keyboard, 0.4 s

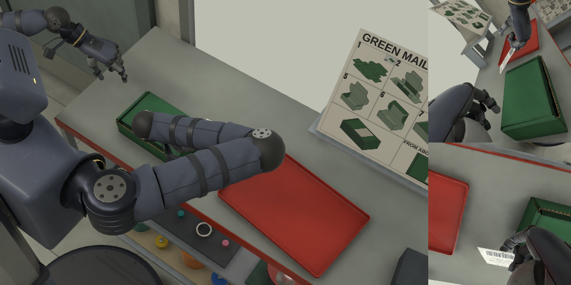R -15 1217 854, 84 25 49, -28 96 -1, 38, tips 15 14 124, 14 91 125, 6 44 74, -10 40 66, -21 39 60. L -285 1205 1042, 20 98 -6, -93 21 30, 41, tips 15 -8 124, 15 -85 125, 6 -44 74, -10 -41 66, -21 -39 59. Base. Camera 1370, 0 83 56, 100 -1 0

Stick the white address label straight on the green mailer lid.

R> a54 f1 w22 x13 thumb 0 8 0 L> d12 f7 w10 x14 thumb 0 -11 0 index 0 10 0
